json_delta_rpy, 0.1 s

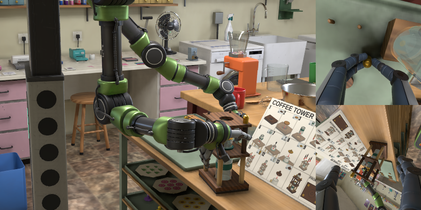R 379 -442 226, 57 54 -62, -81 22 -55, 126, tips 0 -75 146, 12 74 147, -12 74 147. L 650 72 30, -1 1 -100, 25 -97 -1, 10, tips 0 15 145, 12 -11 146, -12 -14 147. Base. Camera -198 -1606 725, 28 92 -27, 96 -29 2

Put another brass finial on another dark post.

{"left": {"position": {"x": 0.2, "y": -0.3, "z": 1.4}, "grip": 0.00, "index": {"index_x": 0.0, "index_y": 1.0, "index_z": -0.5}}}
